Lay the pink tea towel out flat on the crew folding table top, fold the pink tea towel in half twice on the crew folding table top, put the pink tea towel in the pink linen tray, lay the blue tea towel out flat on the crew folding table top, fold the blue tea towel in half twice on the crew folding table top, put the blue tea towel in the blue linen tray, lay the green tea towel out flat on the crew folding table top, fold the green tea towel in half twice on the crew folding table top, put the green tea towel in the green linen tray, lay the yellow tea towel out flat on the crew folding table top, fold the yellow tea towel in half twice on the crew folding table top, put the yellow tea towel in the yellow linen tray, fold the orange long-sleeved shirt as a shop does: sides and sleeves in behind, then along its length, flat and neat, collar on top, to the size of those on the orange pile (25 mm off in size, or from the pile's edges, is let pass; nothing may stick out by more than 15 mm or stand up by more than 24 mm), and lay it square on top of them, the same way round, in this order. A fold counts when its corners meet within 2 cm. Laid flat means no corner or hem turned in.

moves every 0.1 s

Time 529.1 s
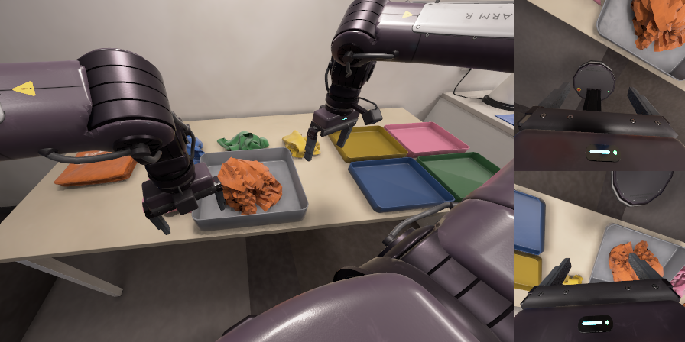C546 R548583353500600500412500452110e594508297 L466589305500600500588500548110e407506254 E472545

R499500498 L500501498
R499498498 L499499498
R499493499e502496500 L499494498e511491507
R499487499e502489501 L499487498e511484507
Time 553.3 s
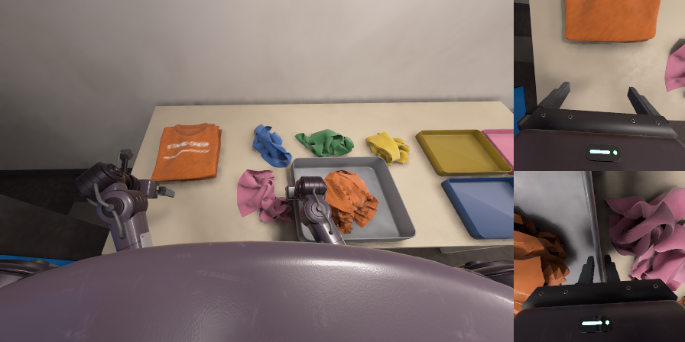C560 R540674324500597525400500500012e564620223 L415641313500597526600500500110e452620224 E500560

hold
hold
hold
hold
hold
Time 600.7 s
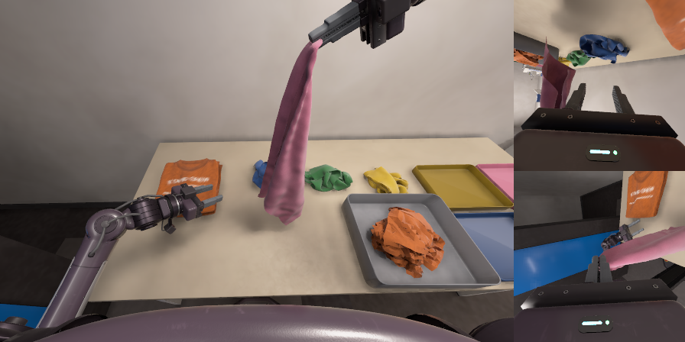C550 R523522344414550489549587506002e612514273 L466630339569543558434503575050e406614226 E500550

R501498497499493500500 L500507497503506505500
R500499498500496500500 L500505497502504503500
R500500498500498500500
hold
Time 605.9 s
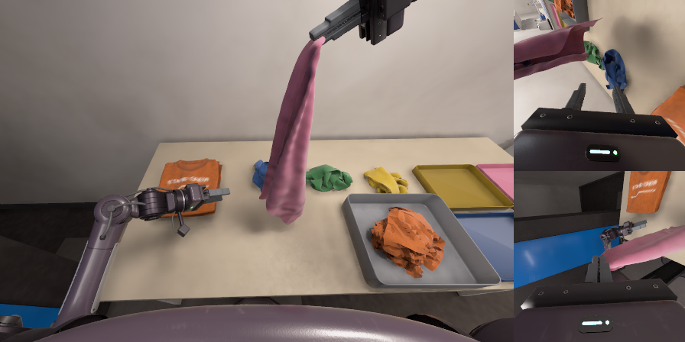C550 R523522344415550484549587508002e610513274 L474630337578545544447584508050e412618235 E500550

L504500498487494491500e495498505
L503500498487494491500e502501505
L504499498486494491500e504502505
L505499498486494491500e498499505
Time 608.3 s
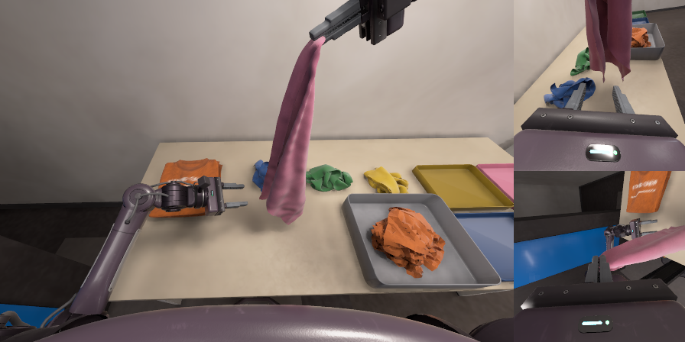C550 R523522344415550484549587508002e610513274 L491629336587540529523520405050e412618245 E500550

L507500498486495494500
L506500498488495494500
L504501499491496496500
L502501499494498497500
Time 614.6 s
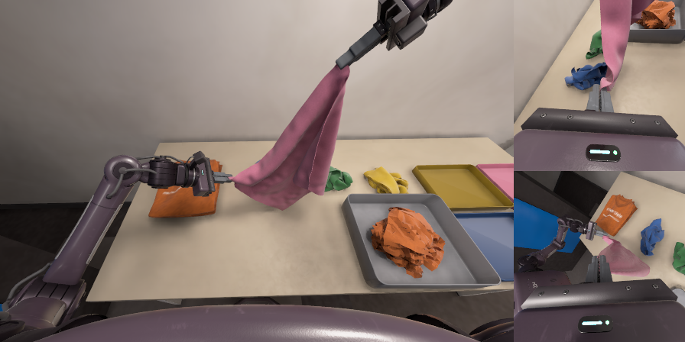C550 R541535352430571498551552569002e604500267 L477621347571559538526528408002e399606258 E500550

R511509504512494496500 L480489505503499506500e483482508
R511509503512494496500 L480490504504500506500e488485507
R511509503511494496500 L481490504504500506500e487483507
R510511503511494496500 L483489505503500506500e486480508
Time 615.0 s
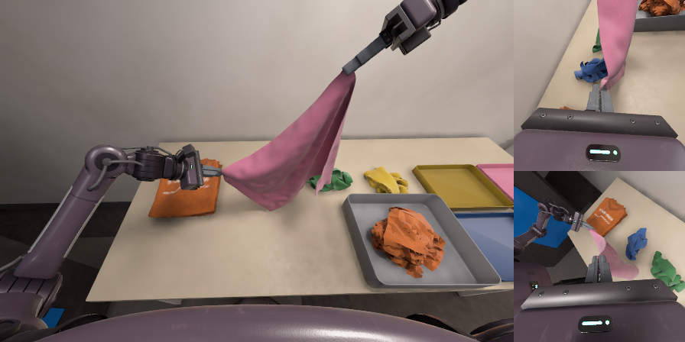C550 R546539354434575504546536581002e604498265 L469616350565564542524535409002e392599260 E500550

R509513504512494496500 L484488505503500506500e488481510
R507516504512494496500 L486486505504500506500e489480510
R505517503511495496500e506507503 L488484504504500506500e489479510
R504518502511495496500e508509503 L488483504503500506500e492480511
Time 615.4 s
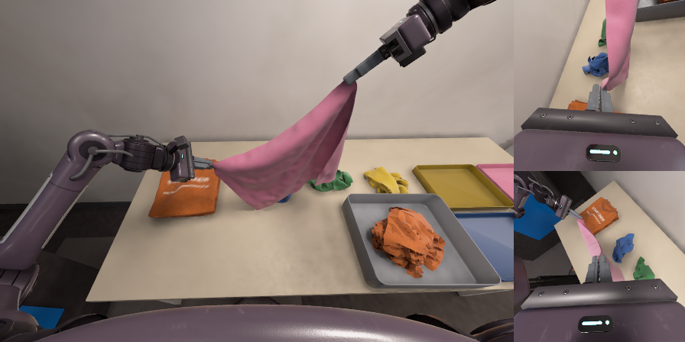C550 R549545356438577512540519590002e606501264 L463609352559567545521541411002e386590262 E500550

R504519502511494496500e508509502 L489485504503500506500e493481511
R504520502511494496500e507509501 L490485504504500507500e492479510
R504519503512494497500e508510501 L490484504504500507500e492478509
R504518503512494497500e509511501 L489484503503500506500e494479509
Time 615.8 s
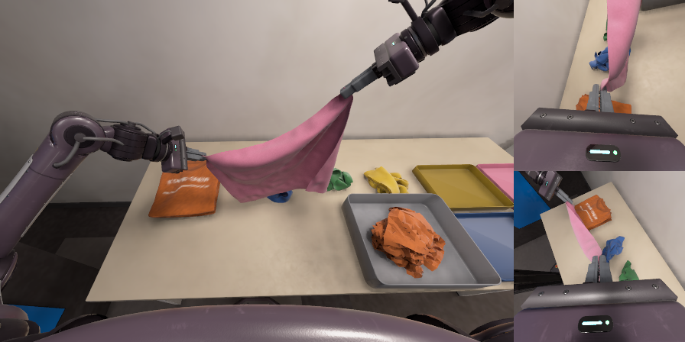C550 R551553358440578519533503594002e611506264 L459603354553570548517547413002e382581265 E500550

R504519503512494496500e509512502 L489484503503500506500e497483508
R504520502511494496500e509513502 L489484504504500506500e497484509
R503519503511494496500e509514502 L489484505504500506500e497482508
R503518503511495496500e509515501 L488484505503500506500e497481508
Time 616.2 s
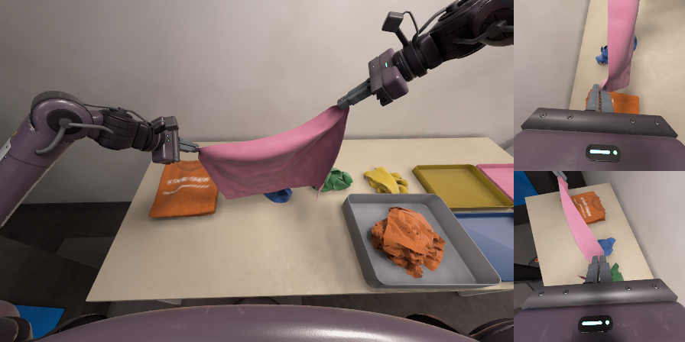C550 R553562360443577528523483596002e616512264 L453595357545572552512553416002e380574268 E500550

R504518502512495496500e509515500 L488484505503500506500e498481508
R504519501512494497500e509517499 L489484504504500506500e498482507
R504519502512494497500e509517500 L489484504504499507500e499483507
R504519502511494496500e508517501 L489484504503499506500e500484507
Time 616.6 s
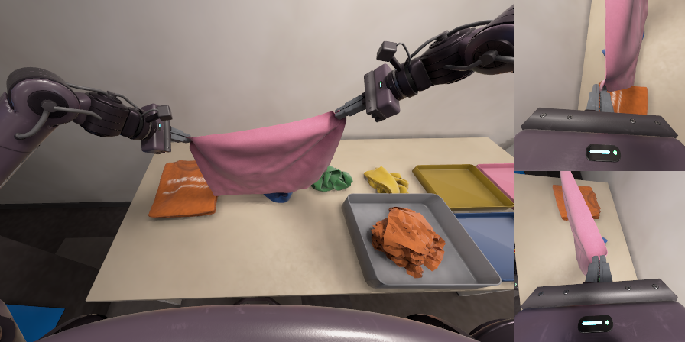C550 R554570362444574536513465593002e621520263 L448588360538574556507558419002e378566269 E500550

R504518503511494496500e507517501 L489483504503500506500e500483507
R503518503511495496500e506517500 L490485504503500506500e500484506
R502515503510495497500e505515500 L491486504503500506500e501486506
R502511502507496498500e503510501 L493490502503500504500e501489504
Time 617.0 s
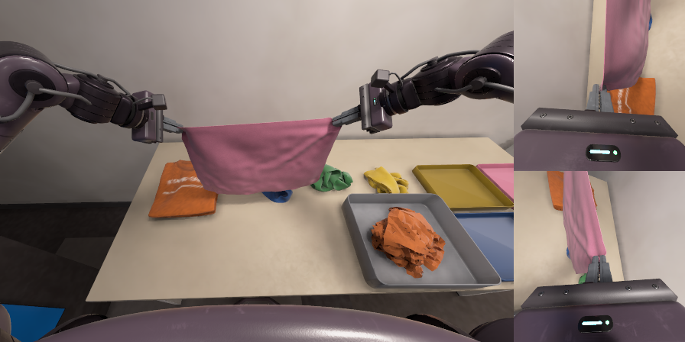C550 R555577363445572543504451587002e624528262 L444581362532574559502561421002e378559271 E500550

R502507501505498498500e502506501 L495494501502500502500e501493503
L497498500501500501500e501496503
hold
hold
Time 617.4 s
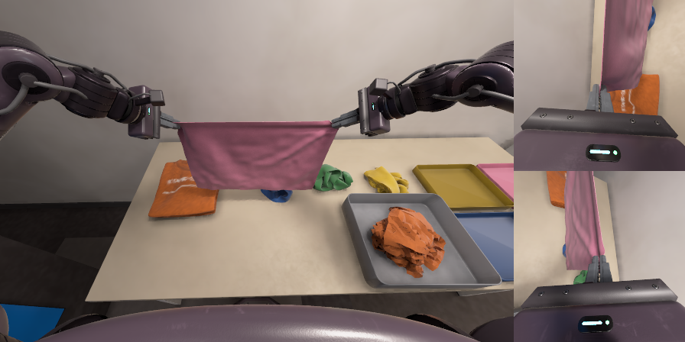C550 R556579364444570545501446584002e625530262 L443578363529574560500563422002e377556271 E500550

hold
hold
B499498500
B494490500
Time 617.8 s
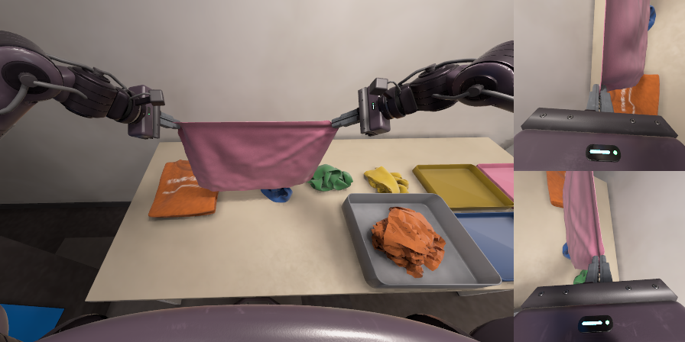C550 R556579364444570545501446584002e625530261 L443578363529574560500563422002e378556270 E500550

B487476500
B481463501
B477456501
B476456500
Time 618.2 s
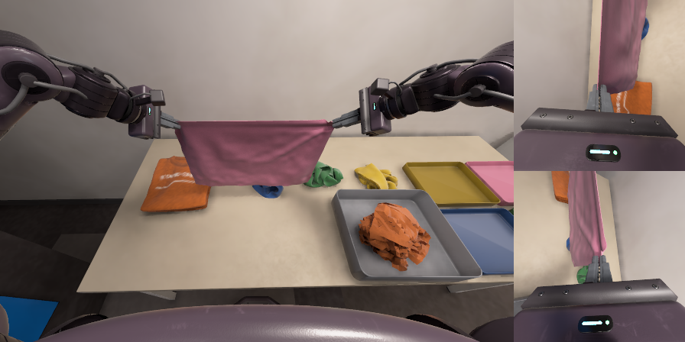C550 R556578364445570545500446584002e626531261 L444578362530574560500563422002e378556271 E500550

B479463500
L493503501 B486474501
B494489501
hold
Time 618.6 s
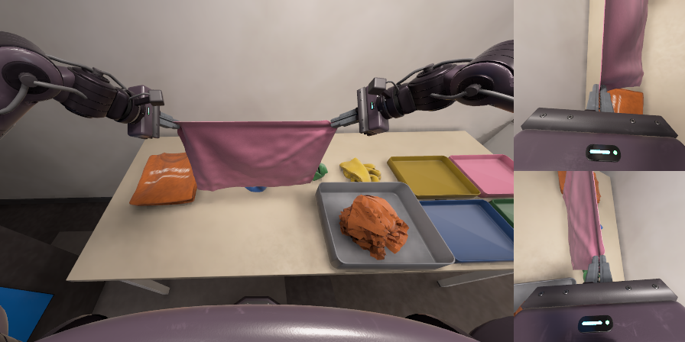C550 R555579365444569545501446584002e622530264 L442578364529574561500563423002e374557272 E500550

hold
hold
hold
hold
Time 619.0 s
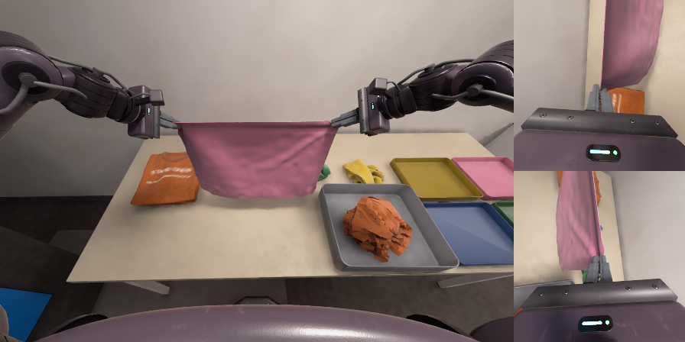C550 R556579364445570545500446584002e626530261 L443579363530574560500563422002e378556270 E500550

hold
hold
hold
hold
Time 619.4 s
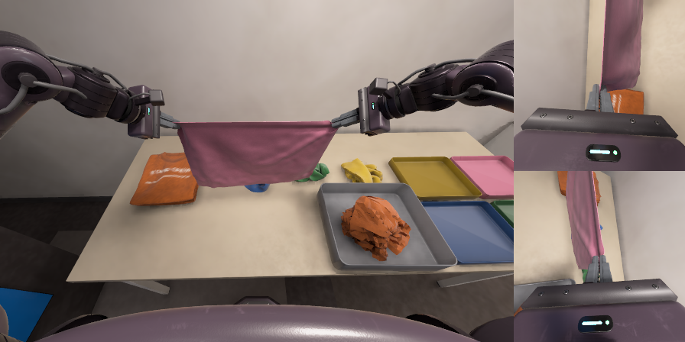C550 R555579364444570545501446584002e624530262 L443578363529574560500563422002e377556271 E500550

R499500498500500500500 L499501498
hold
hold
hold
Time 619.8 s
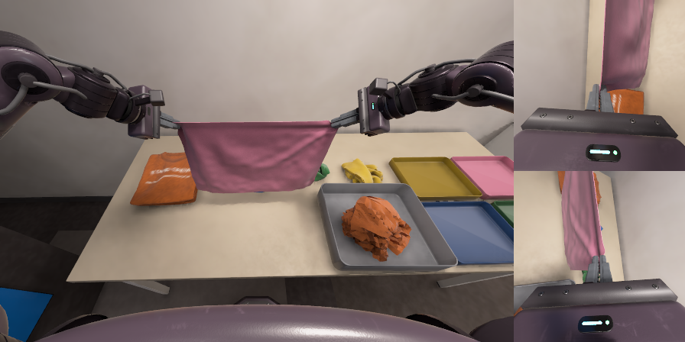C550 R555578364444570545501446584002e625531262 L443578363529574560500563422002e377556271 E500550

hold
hold
hold
hold
